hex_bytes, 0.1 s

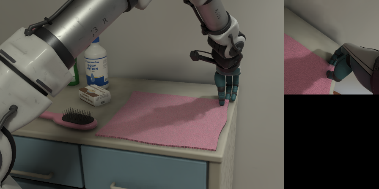R 219 457 1043, 0 100 -1, 32 1 95, 24, tips 15 29 122, 21 66 124, 4 70 124, -12 67 122. Camera 1305, -1 38 92, 100 4 0

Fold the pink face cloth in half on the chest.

7FD7EC7FE800800800FFF8008008008008008008007EF7F98007EA800
